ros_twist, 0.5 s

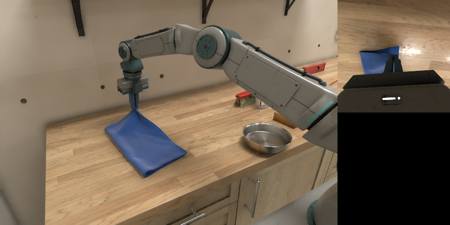R 759 207 77, 11 3 -99, 17 -99 -1, 4. Camera -39 426 442, 81 -38 -44, -44 -90 -5

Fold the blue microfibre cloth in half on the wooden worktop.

twist: {linear: {x: 0.019, y: -0.018, z: -0.098}, angular: {x: 0.00, y: -0.01, z: -0.08}}
gripper: {position: 0.003}
